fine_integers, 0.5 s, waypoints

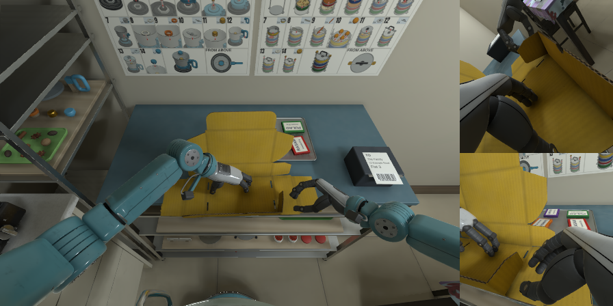R 390 -190 47, -1 73 -68, 100 1 0, 25, tips 15 27 124, 21 67 125, 4 67 126. L 443 2 16, 8 0 -100, -10 100 -1, 90, tips 15 6 125, 21 -99 125, 4 -99 125. Base. Head 0 52. Camera 115 0 621, 62 0 -79, 0 -100 0
38999,-19012,4663,-17220,-17441,-7564,2470,1542,2722,12422,2134,6675,12498,365,6710,12570,44347,193,1595,-1511,30552,-122,8989,1523,564,12478,2099,-9910,12514,378,-9939,12516,0,0,0,5,9081

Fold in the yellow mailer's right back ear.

44817,-21304,4676,-17536,-16761,-8052,2575,1511,2669,12433,2133,6626,12531,362,6703,12573,44166,513,401,-1645,30669,110,8908,2058,379,12541,2135,-9896,12525,302,-10138,12639,4,0,0,23,9078
